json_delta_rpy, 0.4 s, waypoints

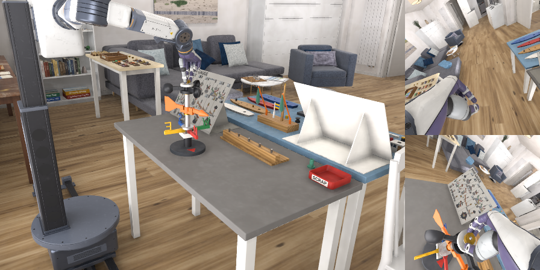R 441 -470 315, 0 0 -100, 75 67 0, 21, tips 15 28 124, 24 64 125, 6 64 125, -10 41 57, -22 41 52. L 418 402 513, 5 -13 -99, -94 -35 0, 0, tips 15 -38 125, 16 -56 126, 6 -44 74, -10 -40 66, -22 -39 59. Base. Camera -224 -1683 598, 49 80 -36, 85 -52 0

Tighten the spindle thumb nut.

{"right": {"position": {"x": -0.1, "y": 0.2, "z": -3.3}, "rotation": {"roll": -0.4, "pitch": 0.1, "yaw": -17.4}, "grip": 0.06, "thumb": {"thumb_x": 1.0, "thumb_y": 21.6, "thumb_z": -7.0}, "index": {"index_x": -2.0, "index_y": -9.7, "index_z": -3.1}, "middle": {"middle_x": -1.0, "middle_y": -10.0, "middle_z": -4.1}, "ring": {"ring_x": 0.0, "ring_y": 0.9, "ring_z": -0.7}, "little": {"little_x": 0.2, "little_y": 0.4, "little_z": -0.3}}, "left": {"position": {"x": 0.3, "y": 0.0, "z": -0.1}, "thumb": {"thumb_x": -0.7, "thumb_y": -0.2, "thumb_z": -0.2}, "index": {"index_x": -0.2, "index_y": -0.1, "index_z": 0.0}, "middle": {"middle_x": 0.0, "middle_y": 0.0, "middle_z": 0.1}, "ring": {"ring_x": -0.1, "ring_y": -0.4, "ring_z": -0.6}, "little": {"little_x": 0.4, "little_y": 0.1, "little_z": 0.2}}, "base": {"forward": 0.0, "left": -0.2, "turn_left": 0.0}}
